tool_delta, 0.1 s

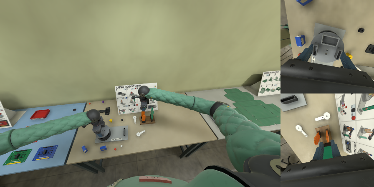R 29 679 516, 0 100 0, -10 0 99, 24. L -312 748 350, 0 100 0, -10 0 99, 84. Base. Camera 843, 0 69 72, 100 0 0

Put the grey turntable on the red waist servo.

R500500500 L500500506500500500490 B500500500
